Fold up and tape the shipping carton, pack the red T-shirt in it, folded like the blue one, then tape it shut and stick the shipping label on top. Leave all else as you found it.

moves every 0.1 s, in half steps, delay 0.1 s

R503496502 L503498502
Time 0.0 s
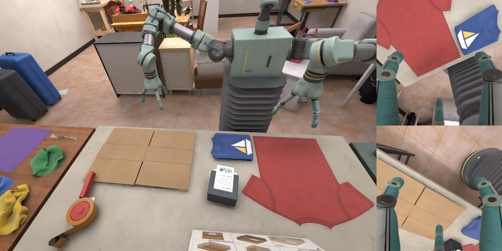C545 R444639444500600500600500493142t500418647i571541647m429541647e453553511 L601616382500600500400500507142t500582647i571459647m429459647e669565398

B500498500
B500494500
B499488500
R496500502 B498481500
L495496504 B498475500
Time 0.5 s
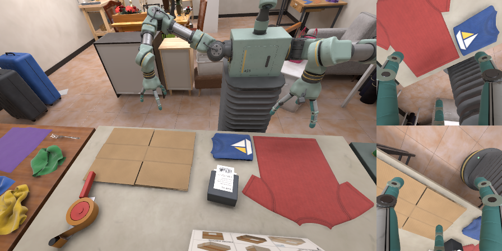C545 R441639445500600500600500493142t500418647i571541647m429541647e450553511 L598616382500600500400500507142t500582647i571459647m429459647e666564398

B498469500
B497463500
B497458500
B497454500
R501498503 B497450500
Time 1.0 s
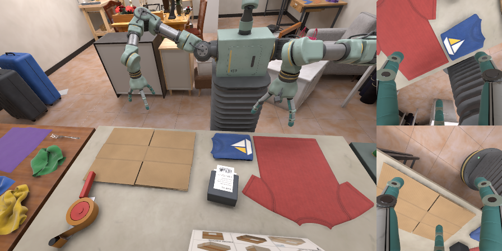C545 R419639448500600500600500493142t500418647i571541647m429541647e427553514 L576616385500600500400500507142t500582647i571459647m429459647e643564402

B496446500
B496442500
B496440500
B495438500
B495436500
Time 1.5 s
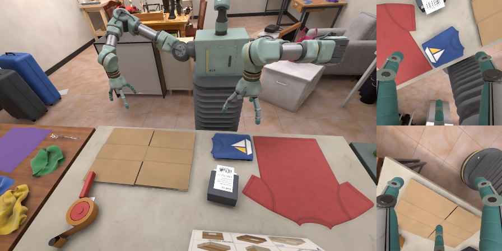C545 R391639452500600500600500493142t500418647i571541647m429541647e403553518 L548615389500600500400500507142t500582647i571459647m429459647e619564405

B496435500
B496436500
B495436500
B495437500
B496439500
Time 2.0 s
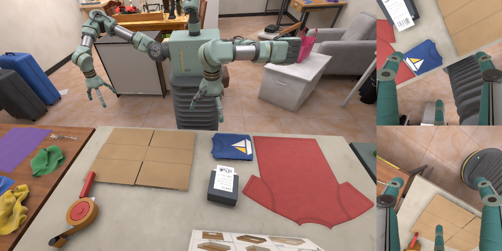C545 R356639457500600500600500494142t500418647i571541647m429541647e368553523 L513616394500600500400500507142t500582647i571459647m429459647e585564410

B496442499
B496445499
B496448500
B496452501
B497456500
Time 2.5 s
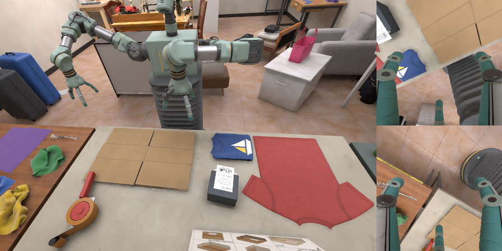C545 R323639462500600500600500493142t500418647i571541647m429541647e333553528 L480616399501600500400500507142t500582647i571459647m429459647e549565415

B497461500
B498467500
B498473500
B498478500
B499484500
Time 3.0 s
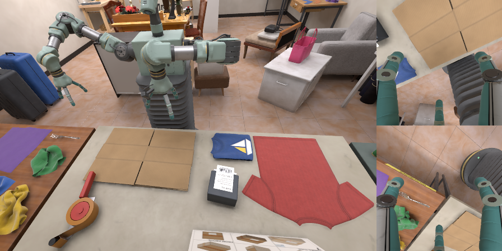C545 R307639464500600500600500493142t500418647i571541647m429541647e316553530 L463616401501600500400500507142t500582647i571459647m429459647e532565418

B500491500
hold
hold
hold
hold
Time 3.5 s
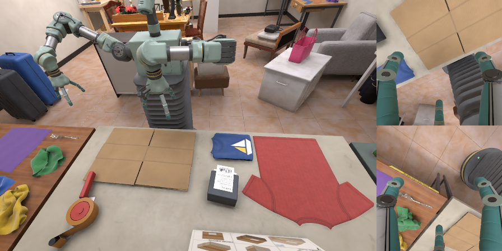C545 R305639464500600500600500493142t500418647i571541647m429541647e313553531 L462616402500600500400500507142t500582647i571459647m429459647e530565418

hold
hold
hold
hold
hold
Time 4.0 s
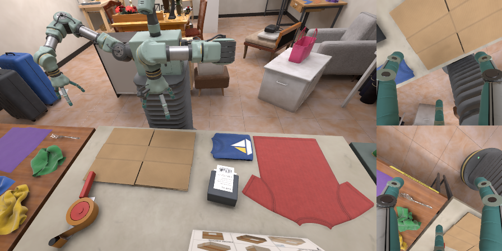C545 R304639464500600500600500493142t500418647i571541647m429541647e313553531 L461615402501600500400500507142t500582647i571459647m429459647e529564418

R506496499t500506500i495497500m505497500 L506498502t500494500i495503500m505503500
R508498496t500512500i490494500m510494500 L507498500501500503500t500488500i489506500m511506500
R515498486499500497500t500511500i490494500m510494500 L511500498501500506500t500489500i490506500m510506500
R522498479t500509499i491495499m509495499 L518502495500500510500t500491500i491505500m509505500
R531498468499500494500t500506500i491495500m509495500 L526504494501500513500t500494500i490506500m509506500
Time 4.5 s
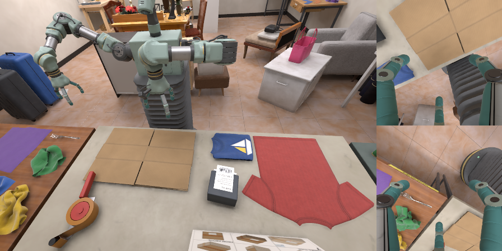C545 R306639463501600500600499493124t500430647i561535647m440535647e313554530 L462616401499600501400499507124t500570647i560465647m440465647e531565418

R540498459t500505500i490495500m510495500 L534506492502500516500t500495500i490506500m510506500
R548500448499502494500t500506500i490494500m510494500 L541510489502502518500t500495500i491506500m510505500
R553502439498502492500t500507500i490494500m510494500 L543512486501502523500t500493500i490506500m510505500
R558506433498502492500t500508500i490494500m510494500 L547518484502502526500t500492500i490506500m510506500
R561508428498502492500t500508500i490494500m510494500 L551522482503500528500t500492500i490505500m510506500
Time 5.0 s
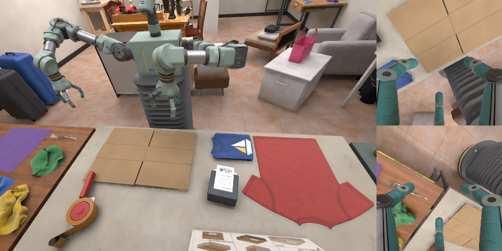C545 R315640452505600500600495493095t500440647i546527647m454527647e309558522 L469618399485599502401485508096t500561647i546474647m454473647e542571421

R562510426500502490500t500508500i490494500m510494500 L551528482503500528500t500492500i490506500m510506500
R560510430498502489500t500508500i496498500m504498500 L551532482503502528500t500491500i496502500m504502500
R556512436498502489500t500509500i496498500m504498500 L548534482503502528500t500491500i495503500m505503500
R553512439497502491500t500511500e499508427 L547536481503502528500t500490500
R553514439497502491500t500504500i492496499m508496499e511476420 L544540482503500528500t500497499i493504498m507504498
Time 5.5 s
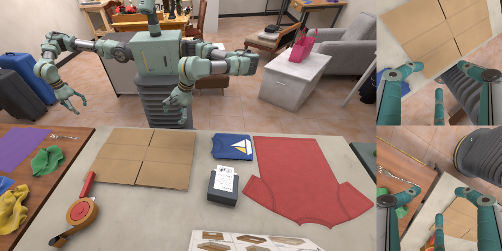C545 R329643436513599499599487491069t500455647i536521647m464521647e304571505 L480625394463593504407463509069t500546647i536480647m464479647e559585430

R557516435497500491500t500501500i499499500m501499500 L544544482503500528500t500499500i499500500m501501500
R558520433497500491500t500504499i495497499m505497499 L545550480503500528500t500497499i497501499m503502499
R558522433497500491500t500504500i502501500m498501500 L543550479503502531500t500488498i489506497m511506497
R557524435496502488500 L541552479503502531500t500496500i502499500m498499500
R553526437496502488500 L537554481501502530500
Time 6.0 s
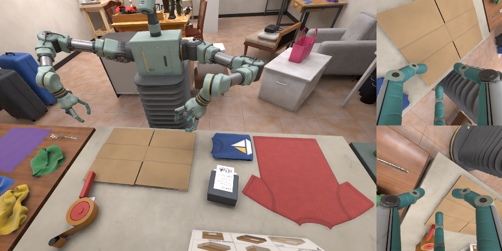C545 R339647423519598499598481491060t500460646i532519646m468519646e307566490 L487635390446584506417446508052t500537645i528484645m472484645e566595436

R549528439496502488500 L534558482501500530500
R546528439497502491500 L532558481501500530500m497498501
R543530440497502491500 L531560480504500529500
R542530442497502491500 L529560479503502528500
R541534443498500489500 L525564481502502526500
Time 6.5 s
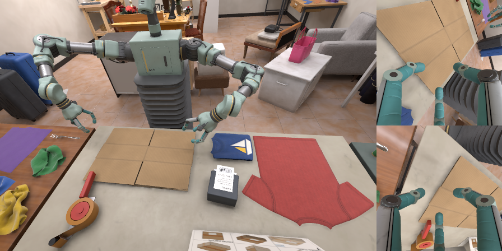C545 R350654409526596497596474489063t500460647i534520646m466520646e313566474 L494647385429570508431428508063t500540647i534480646m465480647e571606442

R539538447498500489500e530520431 L522570481501500523500
R534544450498500489500e536516430 L518574484502500518500
R530548455497502491500e536518433 L517576485502500516500
R524550461497502493500 L515572486502500511500
R523548467497500493500 L513566487500498510500
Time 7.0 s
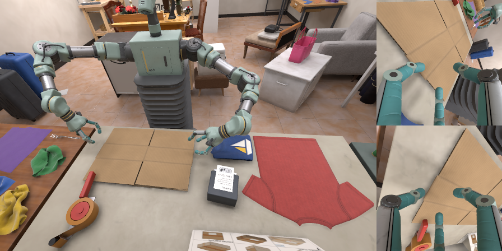C545 R358665397534594496593466489063t500460647i534520646m466520646e320570457 L499664381419557510443418507064t500540647i535480646m466480647e567618442

R517544475e530522453 L510554490500498507500
R512536482499500494500e534506453 L509544494500500507500
R509524487e535494459 L505530496
R504514491e529496469 L504520498501500503500
R502508497498500499500e518500481 L502510501
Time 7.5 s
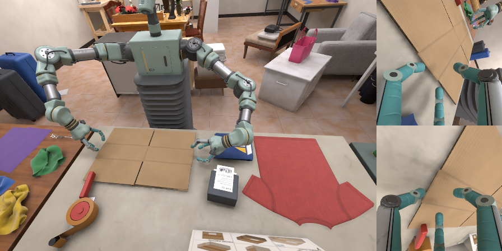C545 R361672392537593496592463489063t500460647i534520646m466520646e327571449 L500673379416553510447415506064t500540647i535480646m466480647e563623440

hold
hold
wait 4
R502496504
L499494504
hold
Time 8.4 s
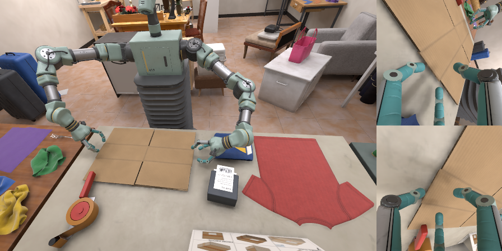C545 R361673392537593496592463490063t500460647i534520646m466520646e327571448 L500674379416553510447415506064t500540647i535480646m466480647e563624440

hold
hold
R504508501e517500482 L492506502
R507518500e530498470 L483514500
R510528500e544494457 L478522500
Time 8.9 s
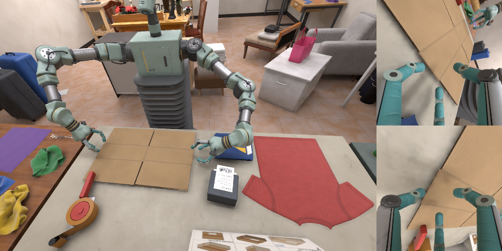C545 R362674392537593496592462490063t500460647i534520646m466520646e329570446 L499675379416553510447415506064t500540647i535480646m466480647e562624440

R508526498e549492456 L478522500
R504518498e538494465 L486514500
hold
hold
R499498504 L499498504
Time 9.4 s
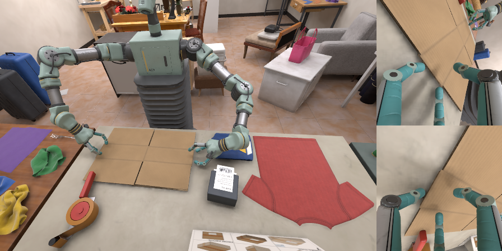C545 R363678391537593495592463490063t500460647i534520646m466520646e335569441 L496678378416553510447415506064t500540647i535480646m466480647e560626439

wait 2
R501498503
R501500503 L499498502
Re512504489 L499500502
R501502503 L499502502
hold
